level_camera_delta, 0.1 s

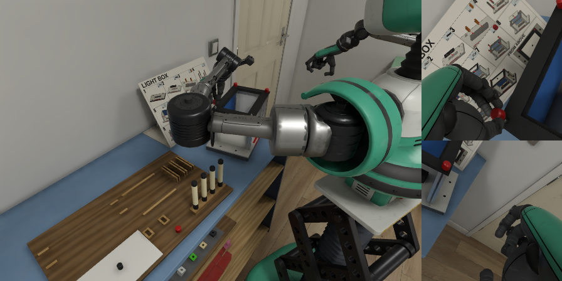R 464 413 1012, 0 100 0, -77 0 64, 30, tips 16 16 107, 16 78 108, 7 43 74, -10 40 66, -21 39 60. L 15 454 864, 0 100 1, 50 1 -86, 9, tips 15 -34 124, 24 -58 125, 5 -56 125, -10 -43 56, -22 -42 51. Base. Camera 1554, 0 60 80, 100 1 0

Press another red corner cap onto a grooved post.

R500500500500500500501t500500500i500500499m500500500r500500500l501500499 L501502497501500499491t502483494i498511496m500507497r500500500l500500500 B500500500
